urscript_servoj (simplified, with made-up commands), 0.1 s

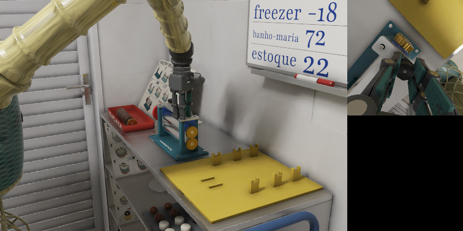R joints 134 28 38 106 125 59 118, 724 -149 176, 0 0 -100, -93 -36 0, 23. Torso joints 696. Base. Camera 88 -1170 546, 48 82 -30, 86 -51 -2
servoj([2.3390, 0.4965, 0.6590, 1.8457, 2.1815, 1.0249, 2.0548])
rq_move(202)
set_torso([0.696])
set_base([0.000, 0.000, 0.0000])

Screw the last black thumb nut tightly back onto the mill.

servoj([2.3521, 0.4790, 0.6361, 1.8440, 2.1986, 1.0151, 2.1625])
rq_move(222)
set_base([0.000, 0.000, -0.0002])
